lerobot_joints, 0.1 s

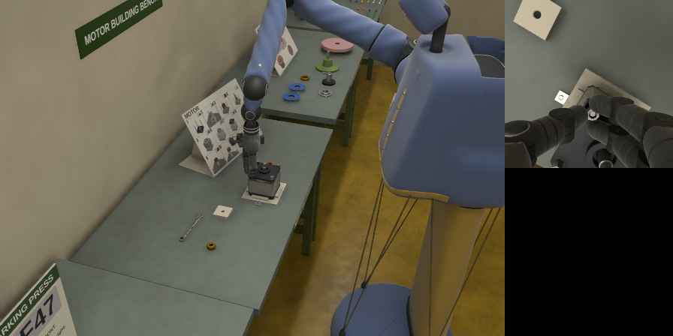R joints 113 19 -128 115 -54 8 -105, 660 -37 129, 0 1 -100, 29 -96 -1, 0, tips 0 -13 177, 15 10 178, -15 10 178. Torso joints 753. Base. Camera 417 1676 1319, 11 -82 -56, -99 -14 0
{"j1.pos": 113.2, "j2.pos": 18.5, "j3.pos": -127.8, "j4.pos": 115.0, "j5.pos": -53.7, "j6.pos": 7.7, "j7.pos": -105.0, "grip.pos": 0, "thumb_x.pos": 0.0, "thumb_y.pos": -12.6, "thumb_z.pos": 176.8, "index_x.pos": 15.2, "index_y.pos": 9.8, "index_z.pos": 177.7, "middle_x.pos": -15.2, "middle_y.pos": 9.6, "middle_z.pos": 177.8, "t1.pos": 753.0, "forward.pos": 0.0, "left.pos": 0.0, "turn_left.pos": 0.0}

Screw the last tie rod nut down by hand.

{"j1.pos": 111.2, "j2.pos": 19.8, "j3.pos": -125.2, "j4.pos": 114.7, "j5.pos": -56.6, "j6.pos": 6.6, "j7.pos": -81.0, "grip.pos": 0, "thumb_x.pos": 0.0, "thumb_y.pos": -7.6, "thumb_z.pos": 174.8, "index_x.pos": 15.2, "index_y.pos": 8.7, "index_z.pos": 177.1, "middle_x.pos": -15.2, "middle_y.pos": 6.6, "middle_z.pos": 176.8, "t1.pos": 753.8, "forward.pos": -0.1, "left.pos": -0.2, "turn_left.pos": 0.0}
